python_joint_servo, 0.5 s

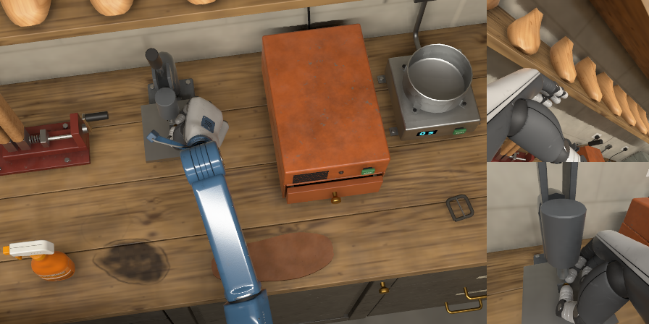R joints 11 27 -3 106 24 -67 53, 778 -348 923, 28 45 -85, 85 -52 0, 0, tips 25 50 155, 26 80 157, 9 62 95, -14 59 85, -30 57 77. L joints 52 66 -23 138 71 -47 111, 586 131 1485, 15 -97 -20, -99 -15 -1, 136, tips 21 15 175, 30 -148 177, 6 -149 178, -18 -150 173, -40 -147 146. Torso joints 480. Camera 31 -450 2522, 37 -3 -93, -13 -99 -2
right.servo_j([0.198, 0.474, -0.052, 1.849, 0.419, -1.166, 0.926])
right.gripper.move(0.000)
right.move_thumb(0.025, 0.050, 0.155)
right.move_index(0.026, 0.080, 0.157)
right.move_middle(0.009, 0.062, 0.095)
right.move_ring(-0.014, 0.059, 0.085)
right.move_little(-0.030, 0.057, 0.077)
left.servo_j([0.916, 1.147, -0.398, 2.412, 1.237, -0.823, 1.938])
left.gripper.move(0.136)
left.move_thumb(0.021, 0.015, 0.175)
left.move_index(0.030, -0.148, 0.177)
left.move_middle(0.006, -0.149, 0.178)
left.move_ring(-0.018, -0.150, 0.173)
left.move_little(-0.040, -0.147, 0.146)
torso.move(0.480)

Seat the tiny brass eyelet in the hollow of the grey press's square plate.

right.servo_j([0.206, 0.463, -0.061, 1.843, 0.403, -1.165, 0.930])
right.move_thumb(0.025, 0.054, 0.154)
right.move_index(0.026, 0.075, 0.156)
right.move_middle(0.009, 0.062, 0.096)
right.move_ring(-0.015, 0.059, 0.086)
right.move_little(-0.030, 0.057, 0.078)
left.servo_j([0.915, 1.148, -0.397, 2.413, 1.238, -0.822, 1.939])
